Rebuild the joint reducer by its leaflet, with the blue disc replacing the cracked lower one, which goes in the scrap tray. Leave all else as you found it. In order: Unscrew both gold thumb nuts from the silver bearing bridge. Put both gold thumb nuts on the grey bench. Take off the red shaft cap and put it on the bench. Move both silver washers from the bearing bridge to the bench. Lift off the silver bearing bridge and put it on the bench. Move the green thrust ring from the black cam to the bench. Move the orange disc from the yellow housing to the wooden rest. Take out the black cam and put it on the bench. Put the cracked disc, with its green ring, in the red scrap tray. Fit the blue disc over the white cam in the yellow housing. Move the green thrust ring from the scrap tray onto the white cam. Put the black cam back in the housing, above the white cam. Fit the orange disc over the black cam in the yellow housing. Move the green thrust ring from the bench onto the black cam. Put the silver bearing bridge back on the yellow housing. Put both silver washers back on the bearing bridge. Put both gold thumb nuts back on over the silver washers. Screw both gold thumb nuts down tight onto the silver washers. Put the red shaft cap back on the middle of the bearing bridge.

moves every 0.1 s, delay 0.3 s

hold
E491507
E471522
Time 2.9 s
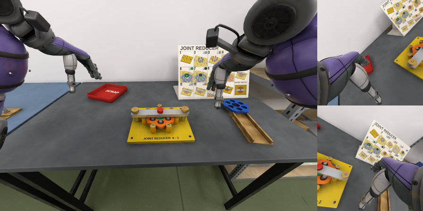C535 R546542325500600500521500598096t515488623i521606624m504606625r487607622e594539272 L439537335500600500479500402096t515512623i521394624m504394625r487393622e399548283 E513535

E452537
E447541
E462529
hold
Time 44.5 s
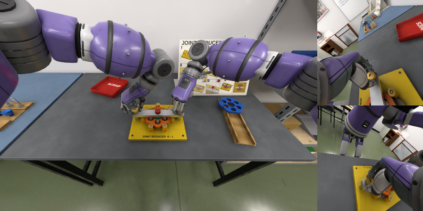C545 R525583326500600500439500421021t513529624i523565625m505564625r490544555e585529294 L476583325500600500598500522021t515471624i523435625m506435625r490457555e443509296 E500545

Rt500499500i499501500m499501500 Li500499500m500499500
Rt500498500i500502500m500501500 Lt500502500i500499500m500498500
Rt501498500i500502500m501502500 L500500500t500502500i500498500m500498500
Rt501495500i500504500m501504500 L500500500500500500500t500505500i500496500m500496500
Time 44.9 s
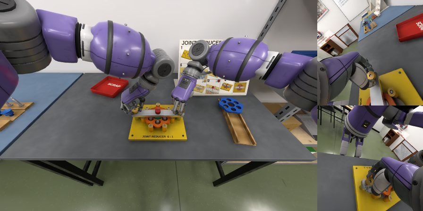C545 R525583326500600500439500421023t513527624i523566625m504566625r490544555e585529294 L476583325500600500598500522024t515472624i524433625m506434625r490457555e443509296 E500545

Rt501492500i500508500m501509500r500498504 Lt500507500i500492500m500492500r500502505
Rt501494500m501509500r500497506 Li500495500m500494500r501503506
Ri501503500m501504500r500499506 Lr501503507
Rm501500500r500499506 Lm501500500r500501506
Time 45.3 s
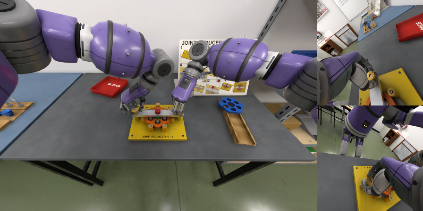C545 R526583326500600500439500421033t514522624i523571625m505571625r490543556e585530293 L476583325500600500598500522033t514477624i524428625m506429625r490458556e443509296 E500545

Rr500499505
R500499500500501500500 L500500500500501500500r500499503
R500500500500518500500 L500500500500518500500
R500500500500540500500i500501500 L500500501500541500500
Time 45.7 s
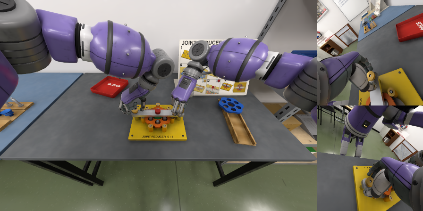C545 R526583326500600500439500421040t514519624i524574625m506575625r490541564e585530293 L476583325500600500598500522040t514480624i524426625m506426625r490460564e443509296 E500545

R501500499500553500500 L500499500500553500500e479485491
R500499499500556500500 L500499499500555500500
R499499500500553501500e533487472 L500500499500551500500e469487487
R499499500501548501500 L499500499500547500500
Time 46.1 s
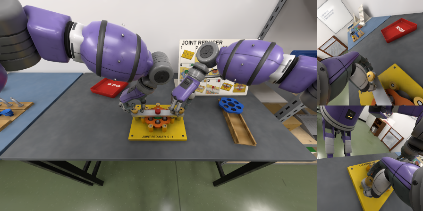C545 R526583326501600500409501459041t514519624i524574625m507575625r490540566e596529287 L476583326500600500596500472040t514480624i524426625m507426625r490459566e437505294 E500545

R500499500501544501500e516478482 L499500500500543500500
R499500499500541501500 L500500500500540500500
R499500499500537501500 L500500500500537499500e461511484
R499500499500537500500e502494497 L500501500500537499500
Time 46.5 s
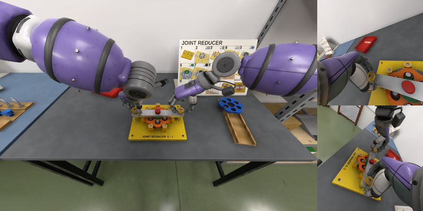C545 R526584326501600500407501537041t514519624i524575625m507575625r490540566e607523277 L476583326499600500547500412040t514480624i524426625m507426625r490459566e424502288 E500545

R499499500500540500500e501510502 L499501500500539500500
R499499501500543500500 L499499500500541500500e463516478
R500500501501542501500 L500500500499541499500
R499499501501541500500 L498501501499540499500
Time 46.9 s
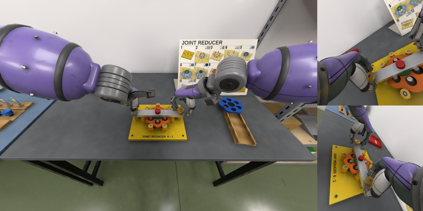C545 R525583325501600499435501576041t514519624i524575625m507575625r490540566e608520276 L477583325499600500499500400040t514480624i524426625m507426625r490459566e410505280 E500545

R500500500500540500500 L499501500499539500500
R500500500500538500500 L499500501500537500500
R500501500500535499500 L499500502500534499500
R500501500499533499500e471499520 L500500502500532499500e493520500
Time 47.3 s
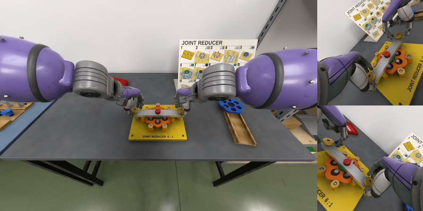C545 R525583326499600500497500600041t514519624i524575625m507575625r490540566e601522282 L477583325499600500437499422040t514480624i524426625m507426625r490459566e400510273 E500545

R500500500499534499500 L500500502500533500500e493536504
R500500500499539499500 L499501501500539500500e499543508
R500502500499541499500e462490518 L500501500500542499500
R500502500499547499500e456475515 L500501500499548500500e508516509
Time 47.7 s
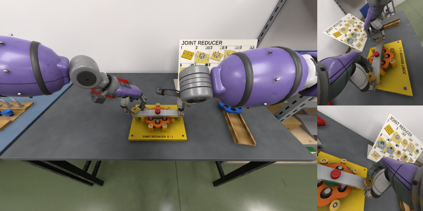C545 R525583326499600500540500591041t514519624i524575625m507575625r490540566e589522291 L477583326499600500410499456040t514480624i524426625m507426625r490459566e397518273 E500545

R500500500499552499500e454466510 L500500500500552500500e529516527
R500499500500555500500e452467506 L501499501500555500500
R500500500500555500500e460478503 L501502500499555501500
R499497500500539500500 L501499500500539501500
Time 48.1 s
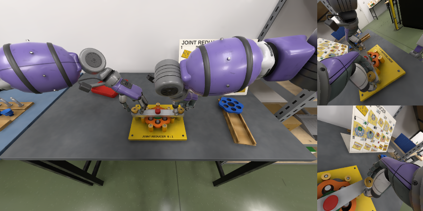C545 R525584326499600500589500545041t514519624i524575625m507575625r490540566e572514297 L476583326500600501403500523040t514480624i524426625m507426625r490459566e404528281 E500545

R500499500499517500500 L501500500500517501500
L500500500
hold
Rm500499500 Lt501499500i500501500m500501500
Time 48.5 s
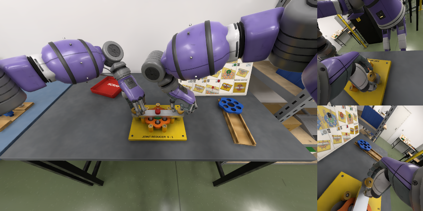C545 R525583326500600500600500490041t514519624i524575625m507575625r490540566e561508297 L476583325501600500430501571040t514480624i524426625m507426625r490459566e416531289 E500545

Rt501506500i500494500m500494500 Lt501494500i500507500m500506500
Rt501511500i500489500m500488500 L500500501t500489500i500511500m500511500
Rt501511500i500489500 Lt501490498i499504499m499504499r500500499
Rt501508499i499497500m500497499 Lt500501500i500501500m500501500r500501500
Rt502526491i498492497m499491495r500500498 Lm500503500
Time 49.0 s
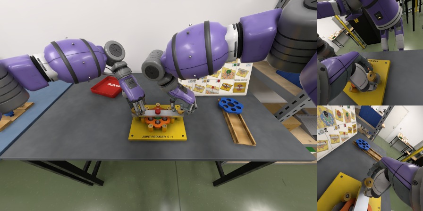C545 R525583326500600500600500490035t515522624i524572625m507571625r490540566e561509297 L477583326500600500430500571033t515477624i524430625m507429625r490459566e417530290 E500545

R500500500500499500500t505544477i497482492m499481489r500500497 Lt502482495i499511497m500510497r500500499
R501500500500483499500t507550469i497476489m499477487 L500500500500484500500t505460482i497522492m499520491r500500497
R502500500500461499500t507548470r500500497e513487493 L500500500501461500500t508447468i496529487m498526485e468497480
R503499500501448500500t507550469i496474489m498474487r500500497 L500500499501447500500t508449469m498524487r500500497
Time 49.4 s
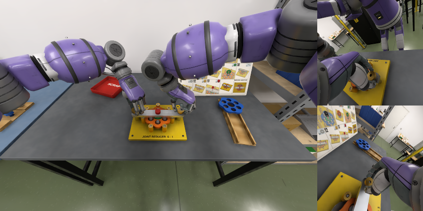C545 R525583326499600500600501491022t515528624i523565625m506565624r490540565e561509297 L477583326500600500430500571027t515475624i524432625m506434625r490460566e417530290 E500545

R503499500500445500500t507548472i496475490m499475488e531485488 L501499499500444500500i496529487r500500497e461490471
R503499501500448500500t506545475i496477491m499477490r500500497 L501499498500449499500t511453472i494527489m498522489
R502499501500453500500t505540480i493484494m498481492 L501499498500453499500t513458477i496522491m497518491r500500497e479479478
R502499501501458500500t505534485i491494497m497484493r500501497 L501499499500458499500t514464483i496518494m498515494
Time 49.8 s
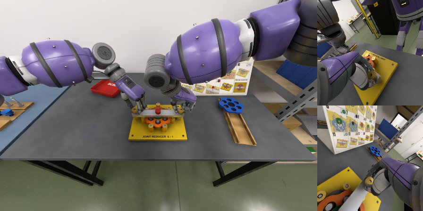C545 R525583326500600500589500546020t515529624i525563624m507565624r490540561e569503294 L477583326499600501402499522018t510470623i525436624m507438623r490460562e403528280 E500545

R503500500501459500500t505526490i493495498m498487495r500501497e540508484 L502499497500460499500t517473489i491513495m500509496r500499497
R504500500500462500500t503518495i496496499m500491497 L503499497500462500500t517481494i493511497m501504499r500499497
R503500501500462500500t500511497i497496499m502494498r500501498 L504500496500462500500t515489497i495509497m501500500e499498499
R502500501500459500500t497517495i498493498m501491497e539516480 L505500496500460500500t512494499i497506498m500497501r500499498e505501504
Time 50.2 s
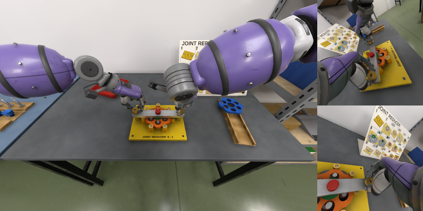C545 R525584326500600500540500592019t516529624i526562624m505565625r490541558e584503288 L476584326499600500410499456014t507467622i528436625m505441623r490460559e396521272 E500545

R503500500500458500500t497523492i498491497m500489496r500502500 L505500497500458499500t510496499i499505498m500496501e511501512
R504501500500458501500t498531487i498487495m499485493 L506499498501459499500t509494499i499507498m500497501r499498500e518498517
R503501501500461501500t499535484i498484494m499483492 L505499499501462500500t510484496i499509498m500504499
R503501501500463500500t499536484m500482492 L504499500500463500500t510471490i498514496m500511496r500500502
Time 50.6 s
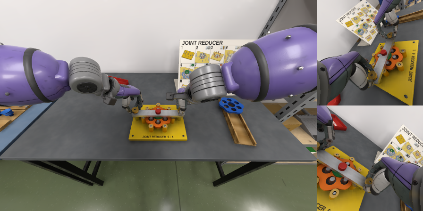C545 R525583326501600499483501598021t519528624i524563625m506565625r490542555e599508281 L476583326499600500450499413020t511471623i523434625m506439624r490458556e398520274 E500545

R503500501500465500500t499537482i497483493m500481491 L504500500500464500500t511458479i497521492m499518491
R503500502501467501500t498535483i497484494e507510497 L504500500501466501500t510458479i498522491r500500501e530497522
R503500503501467501500t497533485i497486495m499482492e508526501 L504499501501467501500t510459480i498523491m500516492r500499499e530497522
R503500503500468500500t496531486i497487495m501483492e507536504 L505500502500468500500t509461482m502514494e530498519
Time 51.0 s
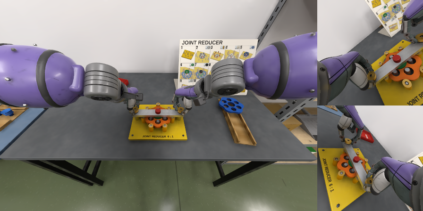C545 R525583325501600499432501574019t519530624i525562624m506565625r490543556e604508276 L476583326500600500504500400021t514472624i523435625m506438624r490457557e406519282 E500545

R502500503500462500500t495529488i497487496m501484493e500542508 L505500503500463500500t509464484i497521492m502512495
R502501503500456501500t495528489i498488496m501485494 L505500502500457500500t509468487i498518494m500510496e540494519
R502501503500450501500t495527489i498489496m500486494 L505500502500451500500t509474491i498515496m499508497e548482516
R502501504500447501500t495526490i498490496 L504501503500447501500t508478493i498513496m500506498e551471511
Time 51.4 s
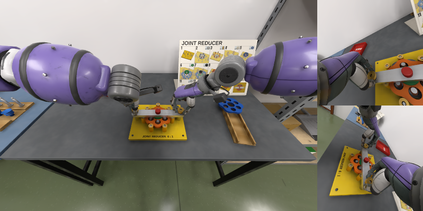C545 R525584326501600500403501525019t519530624i524563624m506565625r490543556e607522278 L476584326500600500558500419019t514471624i523435625m506439624r490457556e419519290 E500545

R501501504500445501500t495524491i498491497m499486494 L503500504500445501500t508482495i498512497m501505499e548472506
R500501503500443500500t496524491m499485494 L503500504501443500500t507485496i498511497m501503499e539487505
R499501503500455500500t498527489i498489496m499482493 L502500504501455500500e524498504
R498501503500477500500t500530487i498488496m499481492 L501500504501477500500t507486496m500505498
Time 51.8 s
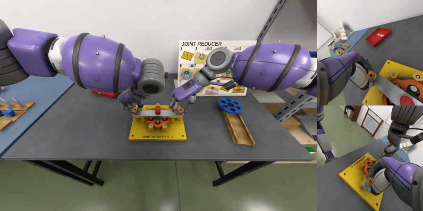C545 R526583326500600500408500461020t516530624i524563624m507567625r490543556e595529288 L476583325499600499596500471020t514471624i524434626m505438625r490457556e437509295 E500545

R498501502500493499500t500531487 L501500504t507483495i498514496m500507497
Rt500532486i497487495m499480491 Lt507480493i498515495m500508496
R498501502500500500500i497488496 Lt507478492i498517494m500509496
R498500502t499517494i499494498m501490496 Lt503489497i499508498m500504499
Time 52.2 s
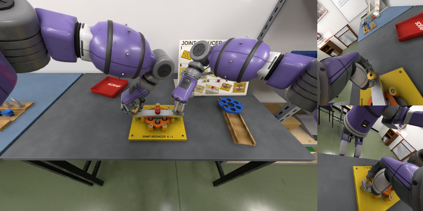C545 R526583326499600500439500421019t515530624i524562624m506567625r490543556e585530294 L476583325500600500598500522021t515471624i523433626m505437625r490457556e443509296 E500545

Rt500501500i501500500m500500501 Lt500501500i500500501m500500501
Rt500499500i501501500m500501500 Li500499500m500499500
R498500502t500499500i500502500m499502500 L500500504500500500500t501502500i500499500m500498500
Rt499499500m500502500 L500500503t501502500i500498499m500498499
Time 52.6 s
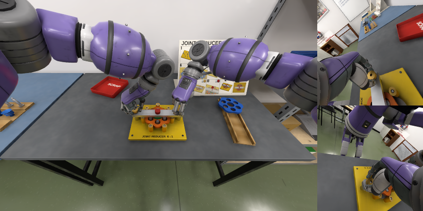C545 R526583326500600500439500420020t515529624i524562624m506566625r490543556e585530294 L476583325500600500598500522021t515471624i524433626m505437625r490457556e443509296 E500545

Rt499498500i499502500m500503500 Lt501503500i500497500m500498500
Rt499492500i499508500m500507500r500498504 Lt500508500i500493499m501492499r500502504
Rt499491500i499510501m501505500r500499505 Li500495500m502491500r500501505
Rt500494500r500499505 Lm502492500r500501505
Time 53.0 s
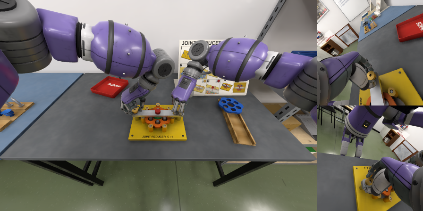C545 R525583326500600500439500420026t516526624i525565625m505569625r490543556e585529294 L477583325500600500598500522027t515474624i524431626m505433625r490457556e443509296 E500545

Rt500498500i500503501r500499505 Lt500502500m501498500r500501505
Rr500499505 Lm500501500r500501504
Rt500501500i500499500r500499504 Lr500501504
R500500500500512500500 L500500500500512500500
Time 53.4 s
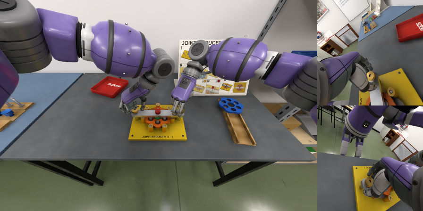C545 R525583326500600500439500420041t515519624i524575625m506574625r490542561e585529294 L477583326500600500598500522041t515481624i524425626m507424625r490458561e443509296 E500545

R500500501500534500500 L500500500500534500500
R501500500500550500500 L500500499500550500500e481486492
R501500499500555500500 L500499499500555500500
R500499499500554501500e537490470 L500500500500554500500
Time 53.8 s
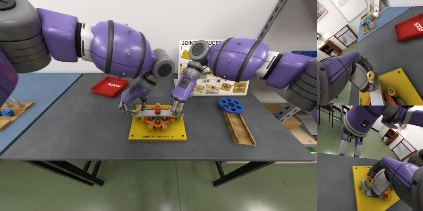C545 R525583326500600500423500437040t515519624i524574626m506574625r490541566e590530290 L477583326500600500600500498041t515481624i524425626m506425625r490460566e441507295 E500545

R499499500500550501500 L500500500500549500500e468490486
R500499500500546501500e518477481 L499500500500544500500i500501499
R500499500501542501500 L500500499500541500500
R500499499501539500500 L500500499499539500500e460511485
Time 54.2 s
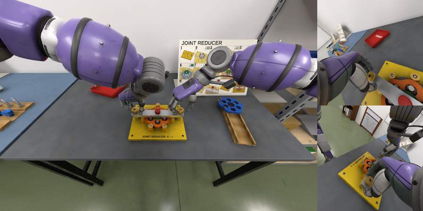C545 R526583326501600500400501500040t515519624i524574626m506574625r490541566e605526280 L477583326500600500576500435041t515481624i524425626m506426625r490460566e429502290 E500545

R499500499500537500500e502491496 L499500500499537500500
R499500499500540501500e502512501 L499501501500539499500
R500501500500543501500 L500500501500542499500e461517478
R500499502501543500500 L500500501500541499500
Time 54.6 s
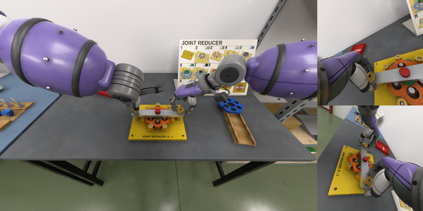C545 R526583326501600500418501557040t515519624i524574626m506574625r490541566e608518275 L477583325499600500525500403041t515481624i524426625m506426625r490460566e414504283 E500545

R499499501500542500500 L498501501499541500500
R499499501500541500500 L498500500499540500500
R500501500500538500500 L499500500499537499500
R500501500500535499500e471496522 L499500501500534499500
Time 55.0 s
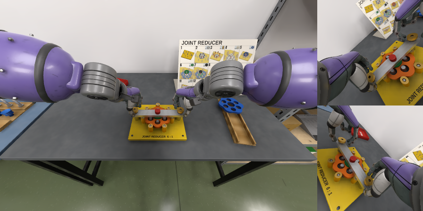C545 R525583326500600500466500594040t515519624i524574626m506574625r490541566e604521280 L477583325499600500464500407041t515481624i524426625m506426625r490460566e401509275 E500545

R500501500500534499500 L500500502500533499500e493520500
R500500500500534499500 L500500502500534500500e493536504
R500501500499539499500 L499501500500538500500
R500500500499541499500e462490517 L499500500500541499500e506535512
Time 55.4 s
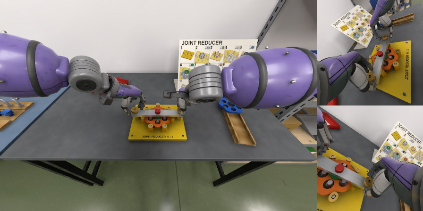C545 R525583326499600501520500598040t515519624i524574626m506574625r490541566e593521288 L477583326499600500421500438041t515481624i524426625m506426625r490460566e398512273 E500545

R500501499499546499500e456474515 L500500500499547500500e505523508
R500500500499552499500e451467511 L500501500499553500500
R500500500499556500500e453468506 L501500501500556500500
R501499500499556500500e460477503 L501501501500556501500
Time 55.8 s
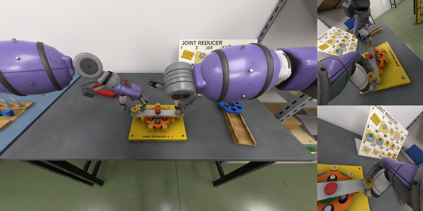C545 R525583326499600501570500571040t515519624i524574626m506574625r490541566e577517295 L476583325500600500400500491041t515481624i524426625m506426625r490460566e400526277 E500545

R500498500500541500500e473489502 L501499500500541501500
R499499500500520500500 L501500500500520501500e518505511
hold
hold
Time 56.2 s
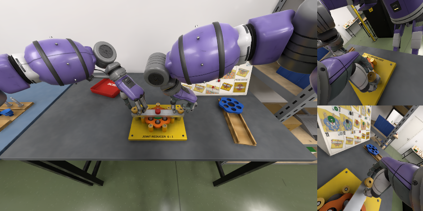C545 R526583326500600500600500500040t515519624i524574626m506574625r490541566e561507297 L477583325501600500424501565041t515481624i524426625m506426625r490460566e415529289 E500545

Ri500499500m500499500 Li500499500
Rt500506500i500493500m500494500 Lt500495500i500505500m500506500
R501500500t500511500i500488500m500489500 Lt500489500i500510500m500511500
Rt501514498i499493499m500493498r500500499 Lt500489500i500511500
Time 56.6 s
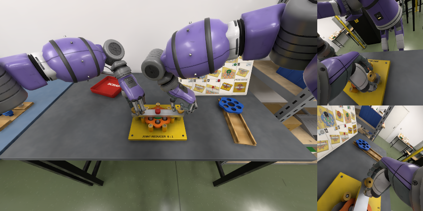C545 R525583326500600500600500491040t515519624i524574626m506574625r490541566e561507297 L476582325500600500430500571041t515481624i524426625m506426625r490460566e416530290 E500545

Rt500498500i500498500m500499500r500500501 Lt500494499i500502500m500502499
Rt500502500i500498500m500499500 Lt502477492i498509497m499509496r500500498
R501500500500497499500t502525492i499486496m499488496r500500499 L500500500500497500500t506458479i497520492m499519490r500500497
R501500500500477499500t506546479i497476491m499477490r500500497 L500500499500478500500t508449469i496527489m499525487
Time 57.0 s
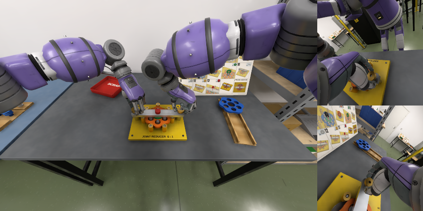C545 R525583326499600500600501491025t515525624i523565625m506566625r490541565e561507297 L476583326500600500430500571025t515474624i524434625m506435625r490460566e416530290 E500545

R501500500500456500500t508554468i496472487m499474486e516487493 L500499499500456500500t507451470i497526489r500500497e465496477
R501500499500446500500t506550471i496477489m499477487r500500497 L501499499500445500500t507450468i497530487m500525487r500500497
R501500499500445500500t505546475i496478490m499477488r500500497 L501499500501445500500t505452471m502522489e464489470
R501500498499450500500t501541481i500479492m501482492e533490486 L502499498500451499500t507456475i493524490m503517492r500500497e473484474
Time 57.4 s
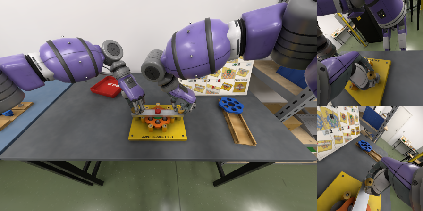C545 R526583326500600500599500513020t516527624i525561625m507563624r490541564e564505295 L476583325499600500416499554020t516470623i520433625m504437623r490459563e409529285 E500545

R502500498500454500500t495534485i501480493m502485494r500500497 L502499498501455499500t508462481i493520492m502514494
R502500498500458500500t491527489i495488495m503488495e540506486 L502500498500459500500t508468486i493516494m500511495r500499497e489479486
R503500498500460500500t488519493i496493497m502491496r500501497 L501500497500461500500t511476491i495512496m497509496r500499497
R503500499500462500500t487512496i497495498m502493497r500501497 L502500498500463500500t512484496i497508498m499505499e496494495
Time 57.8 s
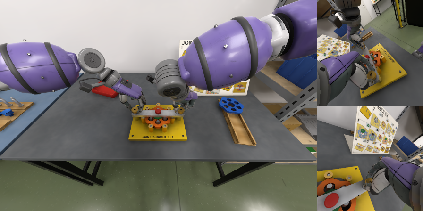C545 R525583326500600500563500578015t523530623i527559624m503562624r490541561e577501291 L476583326499600500402499480017t510469623i527436625m508438624r490459560e398523274 E500545

R503500499500462500500t490509497i499496499m501495498e538513481 L502500498500462500500t512489498i498506499m500502500r500499498
R504501500500460500500t493509497i499497499r500501498e540519479 L502500498500460500500t511487497i498507498
R505501500500458500500t496513497i499495499m500491497 L503500499501458501500t510484495i498510497m500504498r500498499
R505500500500460500500t497521493i498492497m500487495 L504501499501460501500t508478493i498513496m500506497r500499500
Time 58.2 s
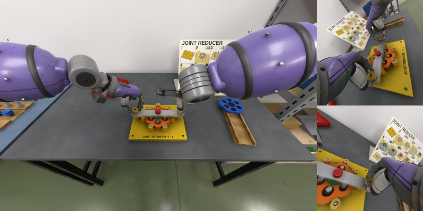C545 R525583326500600500502500600021t515527624i524561625m506565625r490542557e593505284 L476583326500600500434500425020t511471624i524434625m506438624r490458556e396519272 E500545

R505501500499461500500t499531488i497486495m499482492 L504500500500461500500t509472489i498515495m500509496
R505501501499463501500e510497489 L504500500500463500500t509466485i498518493m500511495
R505501502500465501500t499529489r499501500e507503494 L504500501501465501500t510464484i498519493m499512495
R504500503501467501500t499528489i497488495e508518498 L505500501501467501500
